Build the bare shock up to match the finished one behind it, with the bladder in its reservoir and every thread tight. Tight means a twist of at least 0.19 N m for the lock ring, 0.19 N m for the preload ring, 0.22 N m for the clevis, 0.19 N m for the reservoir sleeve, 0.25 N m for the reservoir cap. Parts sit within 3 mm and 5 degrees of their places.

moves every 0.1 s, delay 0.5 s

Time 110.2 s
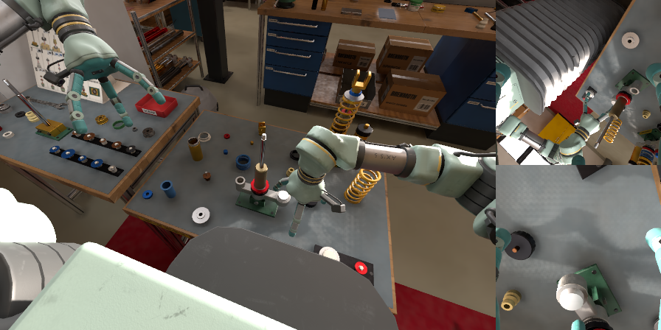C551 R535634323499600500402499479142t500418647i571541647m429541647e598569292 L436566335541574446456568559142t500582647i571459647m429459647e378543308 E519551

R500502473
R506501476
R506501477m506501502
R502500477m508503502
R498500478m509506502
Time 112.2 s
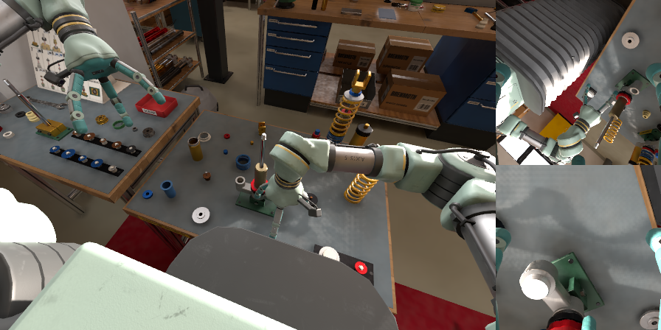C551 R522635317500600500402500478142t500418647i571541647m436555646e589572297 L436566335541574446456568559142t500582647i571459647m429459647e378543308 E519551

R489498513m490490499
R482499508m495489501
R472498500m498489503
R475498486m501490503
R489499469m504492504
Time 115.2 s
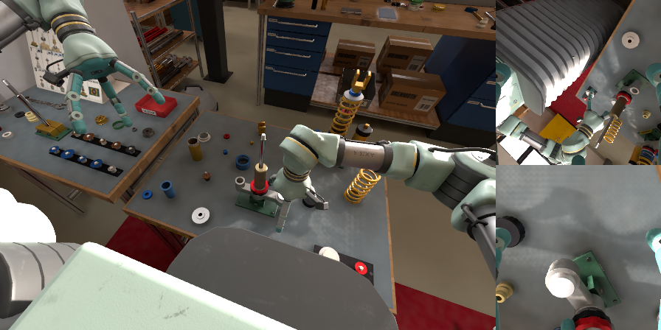C551 R527634321500600501401500483142t500418647i571541647m427525648e592571295 L436566335541574446456568559142t500582647i571459647m429459647e377543308 E519551

R485502511m479517491
R481500509m477509491
R472498501m481502493
R475498485m488498495
R488499468m500492502
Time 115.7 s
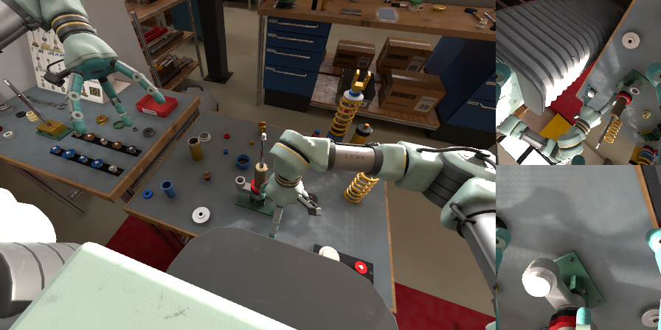C551 R520635318500600500402500480141t500418647i571541647m446546650e587572298 L436566335541574446456568559142t500582647i571459647m429459647e378543309 E519551

R513498461m505488505
R534497464m506489505
R550496479
R557496497
R554497517
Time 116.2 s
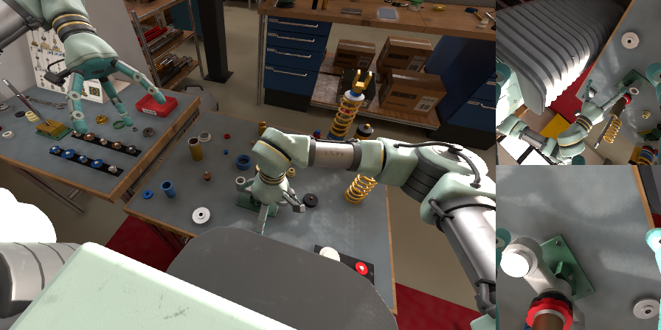C551 R512634317500600500402500479142t500418647i571541647m423552641e580572300 L436566335541574446456568559142t500582647i571459647m429459647e378543308 E519551

R547499534
R531502547
R513504554
R492506553
R474507548
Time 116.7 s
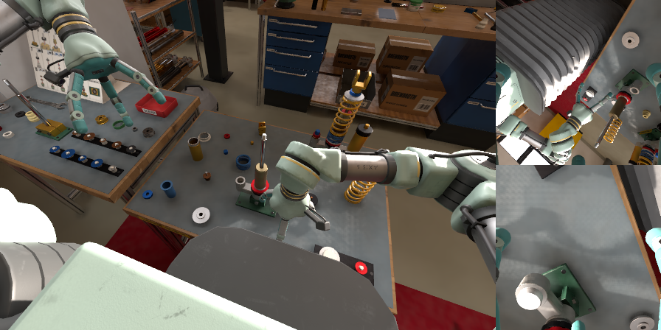C551 R528633310499600500402499479142t500418647i571541647m429541646e596571293 L436566335541574446456568559142t500582647i571459647m429459647e378543308 E519551

R470506534
R478504520
hold
hold
hold
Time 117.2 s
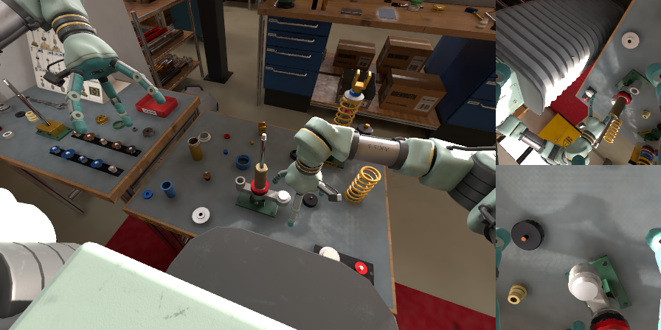C551 R533634329499600499402499479142t500418647i571541647m429541646e594569295 L436566335541574446456568559142t500582647i571459647m429459647e378543308 E519551

hold
hold
hold
hold
R500501498
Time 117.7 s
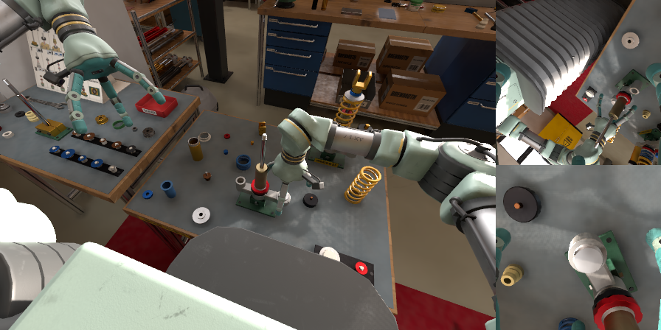C551 R527635334500600500402500479142t500418647i571541647m429541646e588569298 L436566335541574446456568559142t500582647i571459647m429459647e378543308 E519551

hold
R500501499
hold
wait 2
R500500498
R499500496
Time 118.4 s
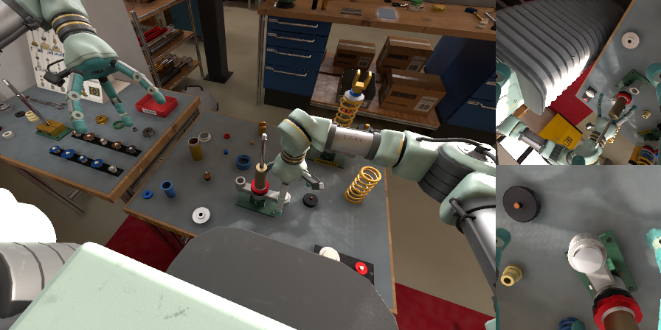C551 R527635334500600500402500479142t500418647i571541647m429541646e587569298 L436566335541574446456568559142t500582647i571459647m429459647e378543308 E519551

R499500494
R498501492
R498501491
R497501490
R497501491
R497501491
R498501491
R498500491
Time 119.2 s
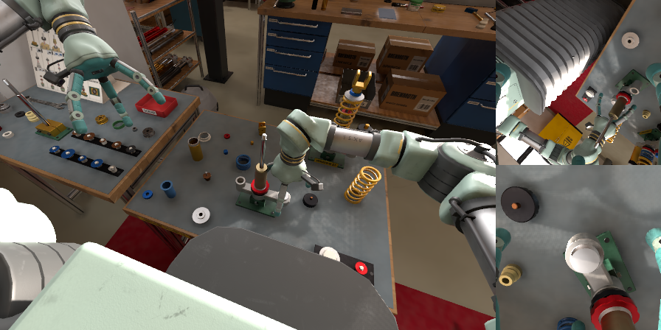C551 R527635333500600500402500479142t500418647i571541647m429541646e587569298 L436566335541574446456568559142t500582647i571459647m429459647e378543308 E519551

R499500491
R500500491m502500501
R502500491m504501502
R503500491m506502502
R504500490m508501503
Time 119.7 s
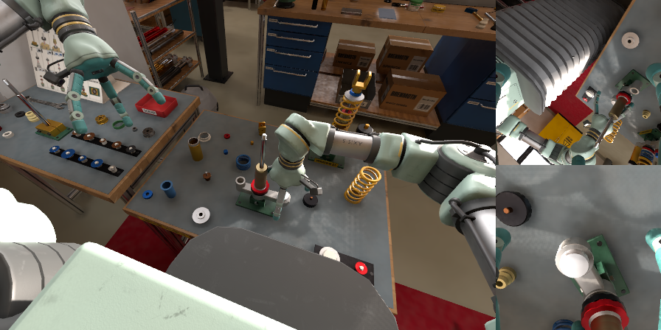C551 R525635330500600500402500479142t500418647i571541647m428541646e588570298 L436566335541574446456568559142t500582647i571459647m429459647e378543308 E519551

R505500490m510501504
R505500489m511501504
R505500489m512501504
R504501489m512502503
R503501489m510504502
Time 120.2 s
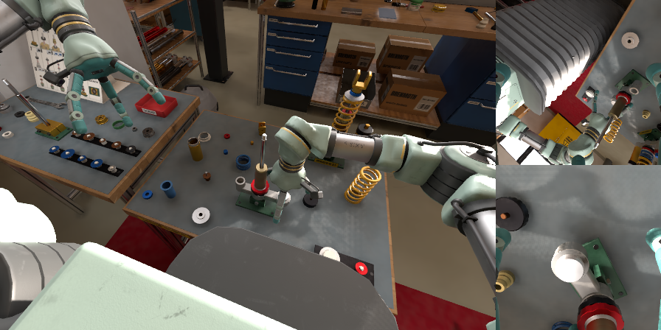C552 R526635328500600500402500480142t500418647i571541647m422540644e589570297 L436566335541574446456568559142t500582647i571459647m429459647e378543308 E519551

R502502489
R501501488m507508501
R500502488m506509500
R498501488m505510500
R497501487m505511500
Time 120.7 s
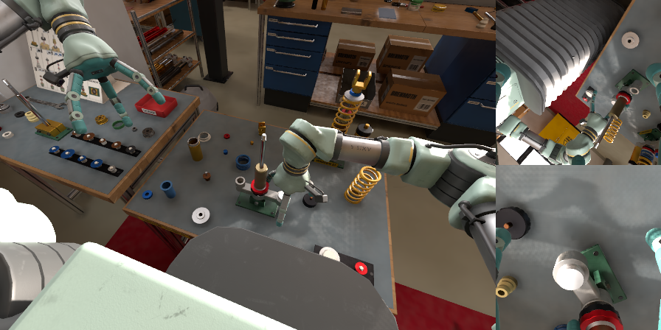C551 R528635325500600501402500481142t500418647i571541647m428535647e592570295 L436566335541574446456568559142t500582647i571459647m429459647e378543308 E519551

R496501487m506511500
R495501486m507512500
R494501486m508514500
R493501487m509515500
R492501488m509517500
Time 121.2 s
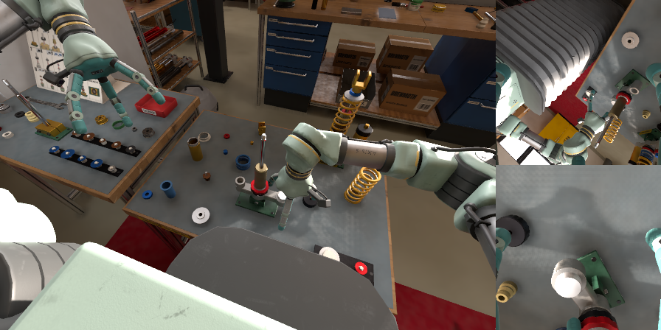C552 R529635322500600501402500482142t500418647i571541647m428534647e593571294 L436566335541574446456568559142t500582647i571459647m429459647e378543308 E519551

R491501488m510518499
R490501490m507520498
R490500493m500520495
R491500496m495517494
R492500497m491513494
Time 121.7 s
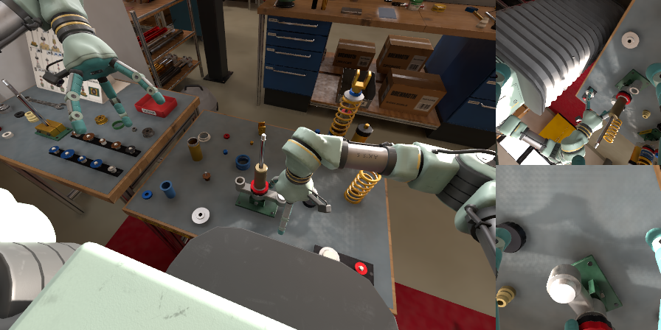C552 R528635320500600501401500484142t500418647i571541647m426532647e593571294 L436566335541574446456568559142t500582647i571459647m429459647e377543307 E519551

R492499498m488507494
R493500498m488501496
R492500499m488499496
R493500500m489497497
R492500501m489496497
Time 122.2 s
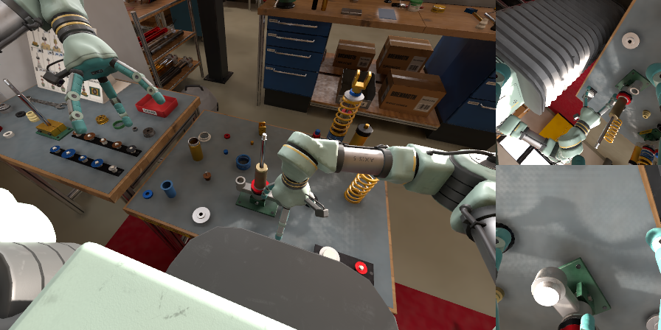C551 R525635317500600500402500480142t500418647i571541647m442553647e592572296 L436566335541574446456568559142t500582647i571459647m429459647e378543308 E519551

R493500502m489495498
R492500502m489495498
R493500504m489496498
R493500505m488496497
R493500507m487496497
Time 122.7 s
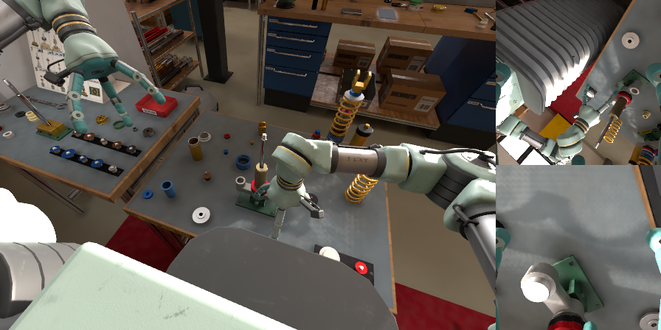C551 R522635316500600500402500479142t500418647i571541647m435554645e589572297 L436566335541574446456568559142t500582647i571459647m429459647e378543308 E519551

R494500508m487496496
R495500508m487495496
R496501509
R496501510m483497494
R496502511m481498494
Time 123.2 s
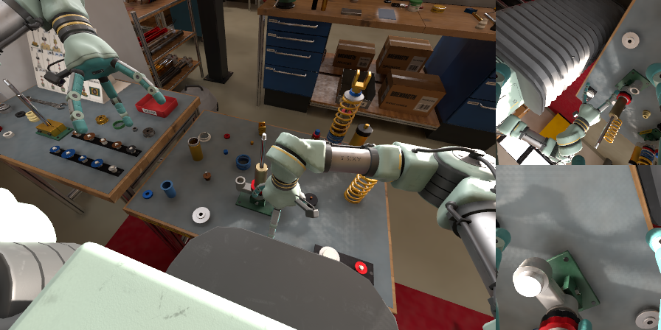C551 R519635317500600500402500478142t500418647i571541647m434548646e587572298 L436566335541574446456568559142t500582647i571459647m429459647e378543309 E519551

R498501510m480495493
Rm484494495
Rm490491497
Rm496489501
Rm501489503
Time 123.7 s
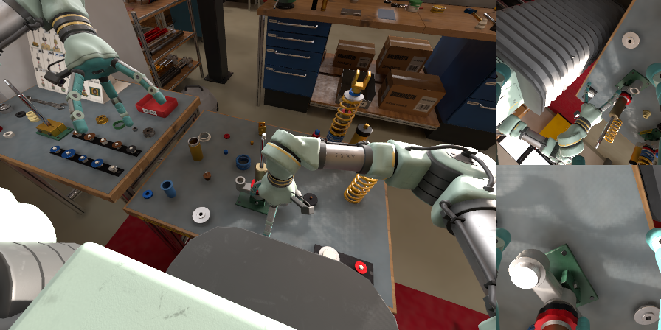C551 R517635319499600500403499477142t500418647i571541647m433545647e584572299 L436566336541574446456568559142t500582647i571459647m429459647e378543309 E519551

Rm504488504
Rm506488505
R498500499m508487506
R486499495m510487507
R484498485m512486507
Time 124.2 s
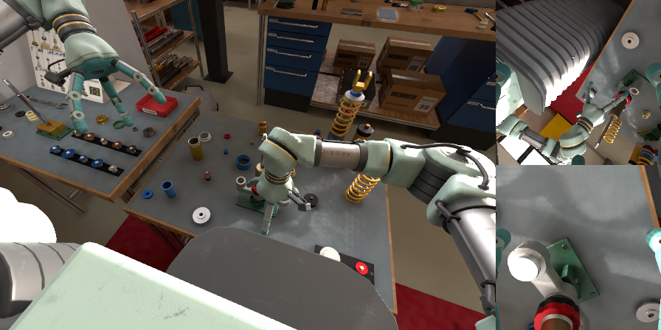C551 R516635320499600500403500477142t500418647i571541647m417545640e584572299 L436566335541574446456568559142t500582647i571459647m429459647e379543308 E519551

R493499471m512487506
R511499463m509491504
R529498463m504502501
R543498474m500510499
R552499490m498511498
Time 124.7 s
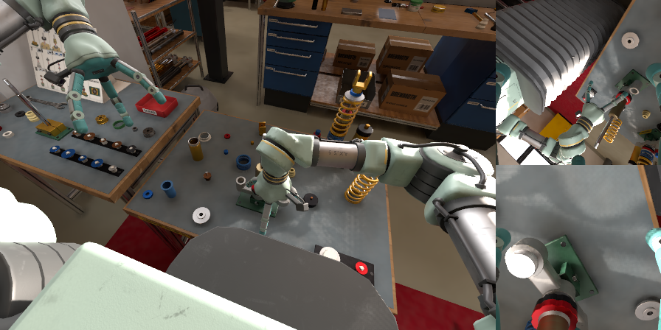C551 R513635319499600500402500478142t500418647i571541647m423537645e581572300 L436566335541574446456568559142t500582647i571459647m429459647e378543308 E519551

R553501508
R548503524
R536504536
R521503547
R510502543
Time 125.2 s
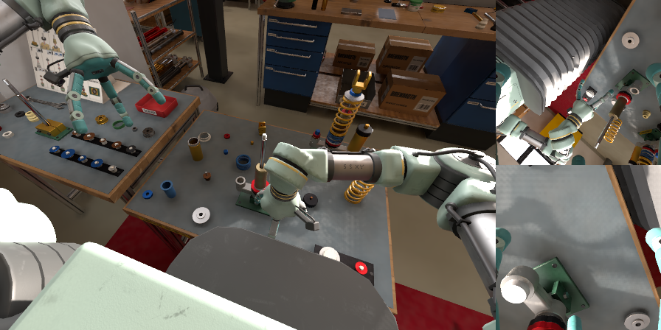C551 R522634308499600501402500479142t500418647i571541647m431538648e592572296 L436566335541574446456568559142t500582647i571459647m429459647e378543308 E519551

R503501530
hold
hold
hold
hold
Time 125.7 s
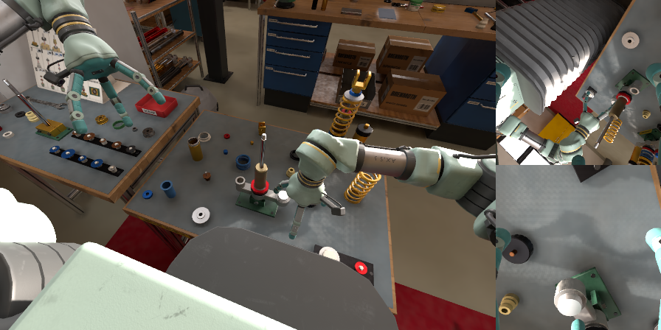C551 R535635320499600500402499479142t500418647i571541647m430540647e600570291 L436566335541574446456568559142t500582647i571459647m429459647e378543308 E519551

hold
R499501499
R496501498
R494501498
R492501497
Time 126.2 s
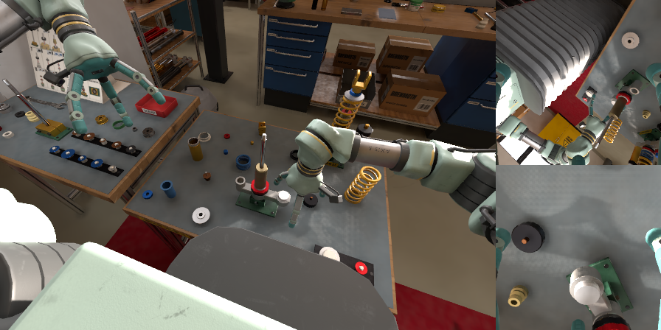C551 R536635325500600500402500479142t500418647i571541647m430540647e598569293 L436566335541574446456568559142t500582647i571459647m429459647e378543308 E519551

R492501497
R492501497
R492501497
R492501497
R492501497
R493501497
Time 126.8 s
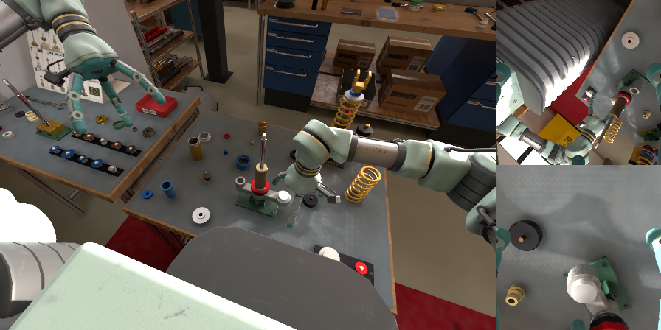C551 R534635325500600500402500479142t500418647i571541647m430540647e596570293 L436566335541574446456568559142t500582647i571459647m429459647e378543308 E519551

R493501497
R494501495m499503499
R494501493
R495501491m499506498
R495501489m499507498
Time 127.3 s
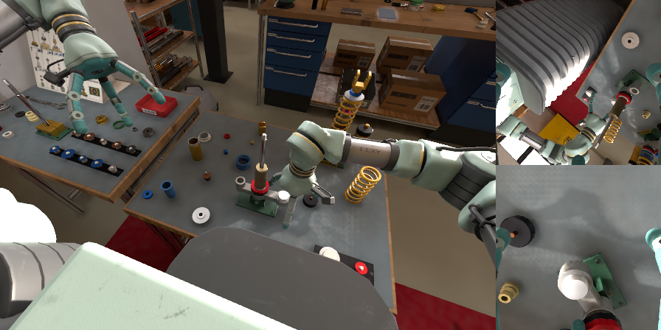C551 R531635324500600500402500479142t500418647i571541647m430539647e594570295 L436566335541574446456568559142t500582647i571459647m429459647e378543308 E519551

R496500488m500510498
R495500488m502512499
R495500488m503514499
R493500488m505514499
R492499487m507515500
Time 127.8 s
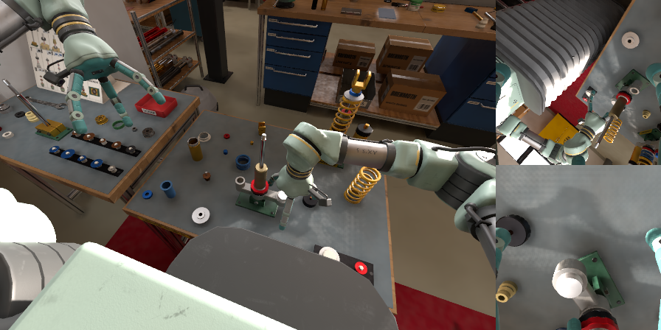C551 R529635323500600501402500481142t500418647i571541647m427534647e593570295 L436566335541574446456568559142t500582647i571459647m429459647e378543308 E519551

R490499486m509517500
R489499486m511518501
R488499486m513520501
R487499486m514522500
R486500486m515524500
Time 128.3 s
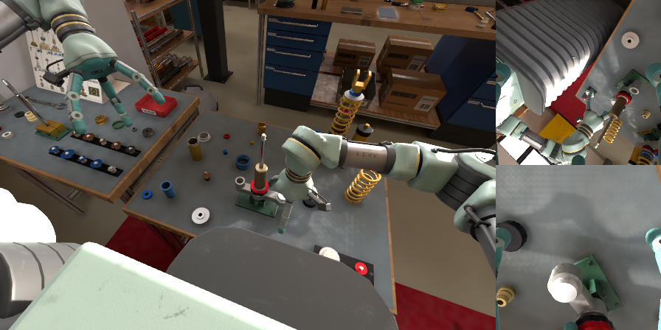C552 R528635320500600500401500484142t500418647i571541647m422533645e593571294 L436566335541574446456568559142t500582647i571459647m429459647e377543307 E519551

R485500487m515526499
R484501488499491501500m516529499
R483500489m518533499
R483500490m519537498
R484500491m520541497
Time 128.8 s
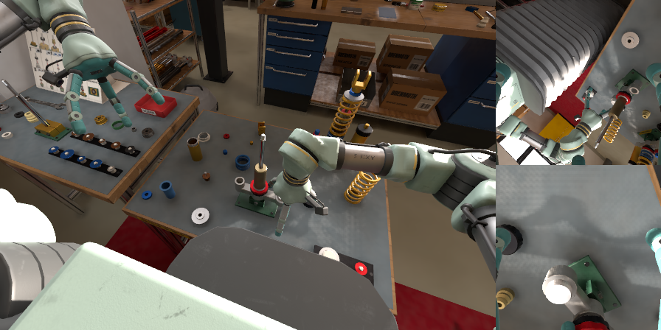C552 R526635318501600501401501487142t500418647i571541647m422529646e591571294 L436566335541574446456568559142t500582647i571459647m429459647e377543307 E519551

R501500498500500500500m521546497
Rm520549495
Rm519549495
hold
Rm515539493
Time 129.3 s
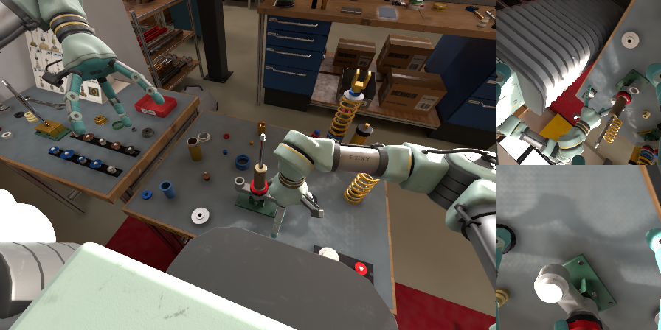C552 R524635317501600501401501488142t500418647i571541647m420519645e590572295 L436566335541574446455568559142t500582647i571459647m429459647e377543307 E519551

hold
R501500498499490501500
R517499505498482502500m514537493
R528498511498477502500
R526499514498479502500m512533493
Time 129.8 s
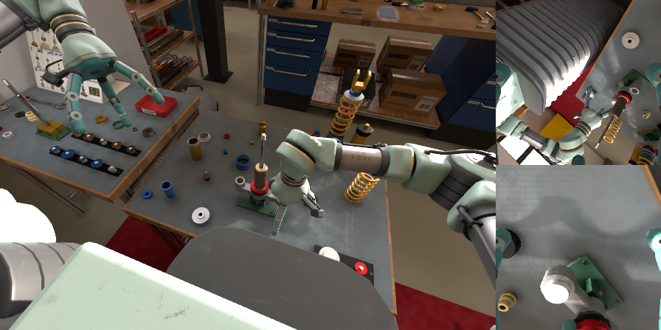C551 R526635319501600501400501494142t500418647i571541647m425531647e591572295 L436566335541574446456568559142t500582647i571459647m429459647e377543308 E519551

R516500513m505526492
Rm495513494
Rm492507495
Rm489505495
Rm487503495
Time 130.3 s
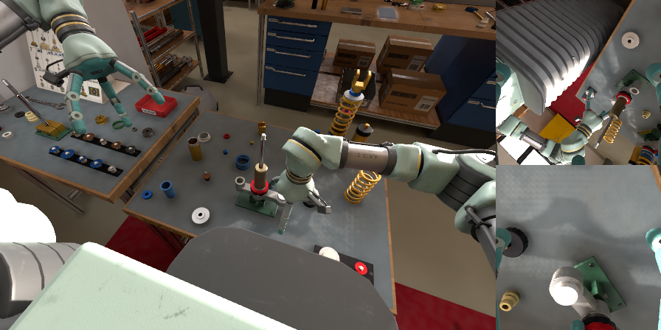C551 R532635321501600500402500482142t500418647i571541647m439550647e596570293 L436566335541574446456568559142t500582647i571459647m429459647e377543307 E519551

Rm485501495
Rm484499496
R499500501m483498496
R497499501m483498495
R494499500m486499495
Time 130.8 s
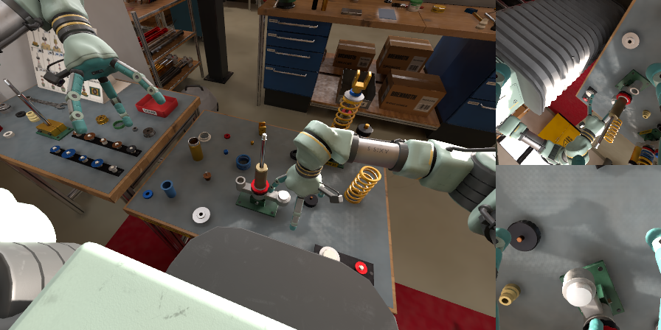C551 R535635324500600499404499473142t500418647i571541647m444559645e598569293 L436566335541574446456568559142t500582647i571459647m429459647e378543308 E519551

R493499500m487499495
R492500500m487500495
R492500499m490502496
R491500499
R491500498m493503497
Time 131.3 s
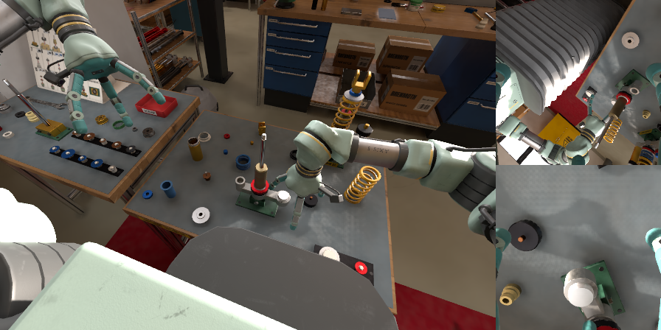C551 R535635324500600499404499473142t500418647i571541647m436553646e597569293 L436566335541574446456568559142t500582647i571459647m429459647e378543308 E519551

R491501498
R490501498m494506496
R490501498
R491502496
R492502493
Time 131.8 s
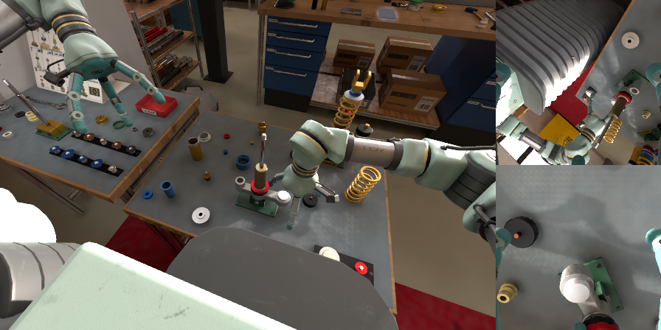C551 R533635324500600499404500474142t500418647i571541647m427543646e595569294 L436566335541574446456568559142t500582647i571459647m429459647e378543308 E519551

R492502491
R493502490m496516495
R493502489m497518495
R493502488m498520495
R492502487m500522495
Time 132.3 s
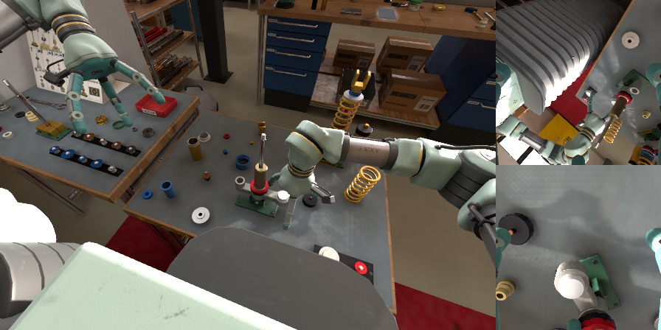C551 R530635324499600500403499475142t500418647i571541647m427534647e593570295 L436566335541574446456568559142t500582647i571459647m429459647e377543308 E519551

R491501486m502523495
R490501485m504524496
R488500484m506525496
R487500484m509526497
R485499484m511528497
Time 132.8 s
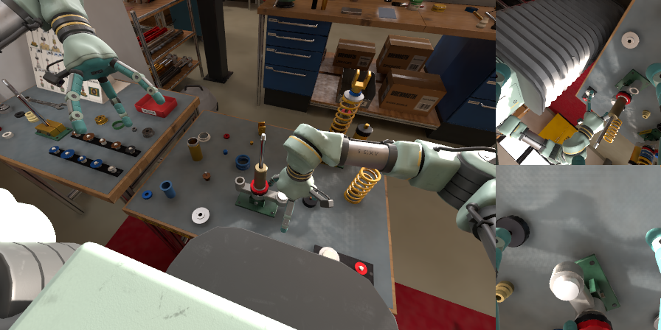C552 R529635321500600500403500478142t500418647i571541647m422532646e593570294 L436566335541574446455568559142t500582647i571459647m429459647e377543307 E519551

R485500485m513530498
R484500486m515533498
R501500499500500500500m517537498
Rm519541498
Rm520544497
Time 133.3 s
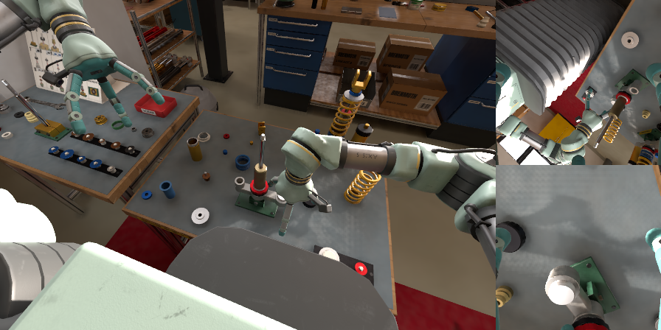C552 R528635319500600500402500481142t500418647i571541647m418529644e592571294 L436566335541574446455568559142t500582647i571459647m429459647e377543307 E519551

Rm516537494
Rm515532494
hold
R495500494t500506500i495497500m513510499
R501497496t500512500i490494500m514498501
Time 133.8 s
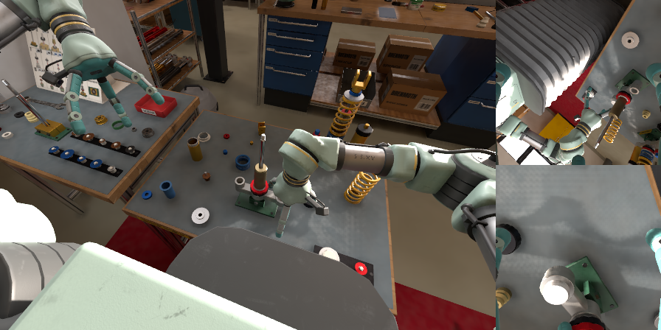C552 R528635319501600500401501486142t500418647i571541647m422531645e593571294 L436566335541574446456568559142t500582647i571459647m429459647e377543307 E519551

R509492499t500511500i490494500m514495501
R521486503t500509500i491495500m516495502
R531484506500498500500t500506499i490495499m510493500
R536488497500504500500t500505499i490495499m510493500
R538494483500510500500t500505500i490494500m510493500
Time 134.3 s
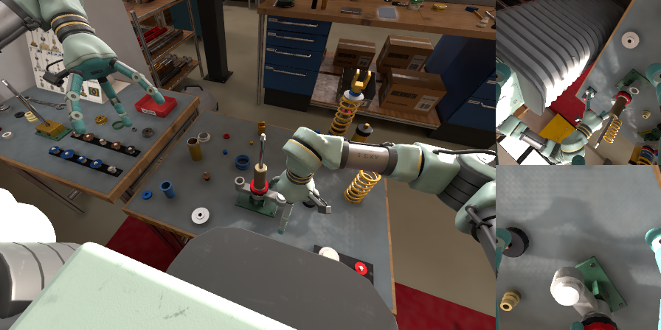C552 R529635320501600501401501488142t500420647i570540647m427540646e593571294 L436566335540574446455568559142t500582647i571459647m429459647e377543307 E519551

R541502465500516500500t500506500i489493500m511493500
R542511451500519500500t500508500i489493500m511494500
R539521442500519500500t500508500i489494500m511494500
R534529441500518500500t500509500i496497500m505497500
R527535443500516500500t500509500i496498500m504497500
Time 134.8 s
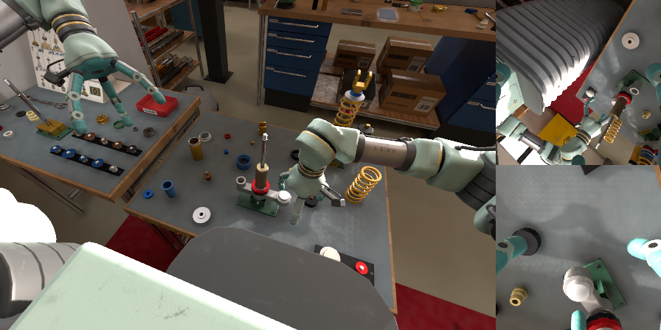C551 R537631321501600500401501483110t500435647i553531646m446531646e600567292 L436566335541574446456568559142t500582647i571459647m429459647e378543308 E519551

R521537449500513500500t500509500i497498500m503498500
R514534460500510500500i499500500m501500500
R509528472i494496499m507496499
R504518485500504500500t500504500i499499500m502499500
Ri496498500m504498500
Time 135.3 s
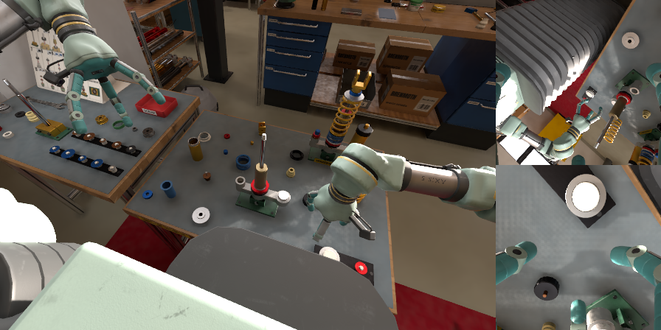C551 R553636302500600500400500508079t500447647i539522646m461522647e618574274 L436566335541574446456568559142t500582647i571459647m429459647e378543308 E519551

Rt500501500i501501501m498501501
Rt500502500
Rm498501500
hold
R501503499500499500500
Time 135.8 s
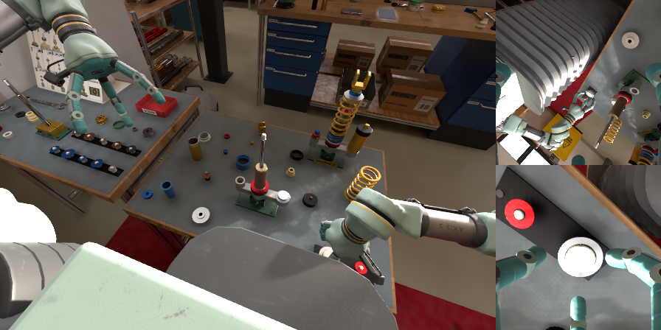C551 R557647290500600500402500519066t500456647i535520646m466520646e622582266 L436566335541574446456568559142t500582647i571459647m429459647e378543308 E519551

R501508499500498501500
R500514500500497501500
R499518500
R499517500
R499513499
hold
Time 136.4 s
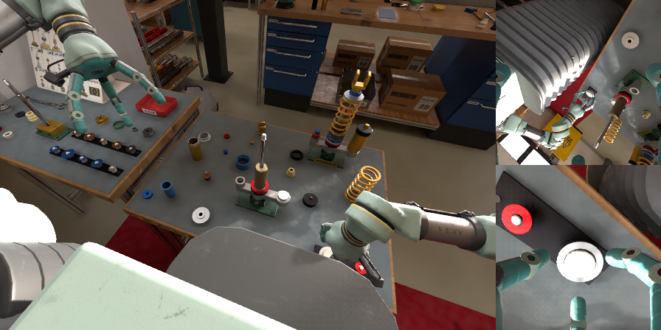C551 R557648290500600500402500519066t500459647i535520647m464521647e622582266 L436566335541574446456568559142t500582647i571459647m429459647e378543308 E519551

hold
hold
hold
R500501497
R500502496
